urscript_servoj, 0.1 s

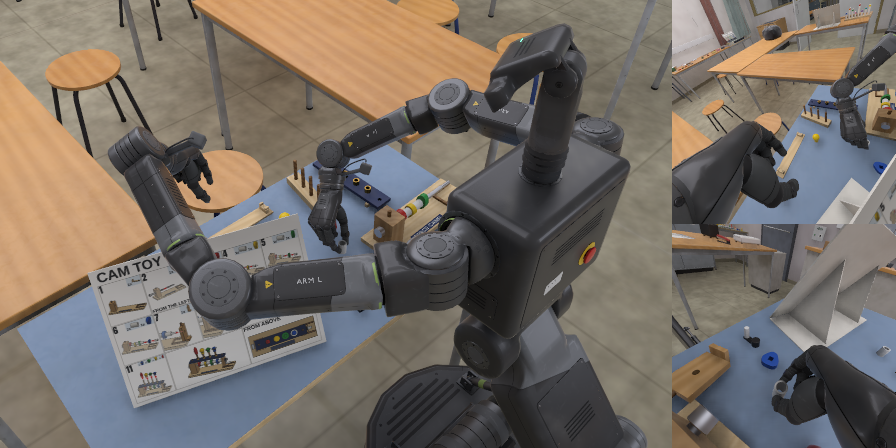R joints 84 1 -118 53 -31 64 113, 415 69 785, -40 -10 -91, -24 97 0, 6, tips 15 32 124, 16 62 125, 6 44 69, -10 40 61, -21 40 55. L joints 84 57 -61 70 110 -83 -20, 537 330 1050, -22 -26 -94, -77 64 0, 23, tips 15 -21 124, 15 -73 125, 6 -43 74, -10 -40 66, -22 -39 60. Torso joints 279. Base. Camera -320 740 1878, 52 -46 -72, -67 -74 0
servoj([1.4592, 0.0181, -2.0551, 0.9231, -0.5472, 1.1128, 1.9676]) # right
rq_move(238) # right
set_thumb([0.015, 0.032, 0.124]) # right
set_index([0.016, 0.062, 0.125]) # right
set_middle([0.006, 0.044, 0.069]) # right
set_ring([-0.010, 0.040, 0.061]) # right
set_little([-0.021, 0.040, 0.055]) # right
servoj([1.4705, 0.9863, -1.0619, 1.2169, 1.9209, -1.4459, -0.3469]) # left
rq_move(194) # left
set_thumb([0.015, -0.021, 0.124]) # left
set_index([0.015, -0.073, 0.125]) # left
set_middle([0.006, -0.043, 0.074]) # left
set_ring([-0.010, -0.040, 0.066]) # left
set_little([-0.022, -0.039, 0.060]) # left
set_torso([0.279])
set_base([0.000, 0.000, 0.0000])

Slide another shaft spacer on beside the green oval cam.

servoj([1.4955, 0.0368, -2.0488, 0.9687, -0.5431, 1.1133, 1.9945]) # right
rq_move(255) # right
set_thumb([0.016, 0.041, 0.121]) # right
set_index([0.017, 0.053, 0.123]) # right
set_middle([0.006, 0.044, 0.067]) # right
set_ring([-0.010, 0.040, 0.059]) # right
set_little([-0.021, 0.040, 0.054]) # right
servoj([1.4703, 0.9862, -1.0619, 1.2161, 1.9209, -1.4460, -0.3477]) # left
set_middle([0.006, -0.044, 0.073]) # left
set_little([-0.021, -0.039, 0.059]) # left
set_base([0.000, 0.000, 0.0001])
